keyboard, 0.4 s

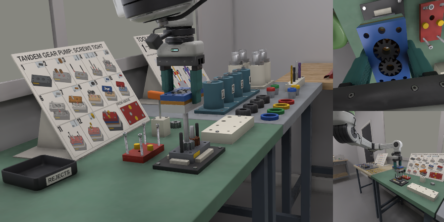R 25 177 947, 0 100 0, -88 0 47, 58. Base. Camera 1169, -1 21 98, 100 6 0

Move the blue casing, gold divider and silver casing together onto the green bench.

> a68 s57 x10
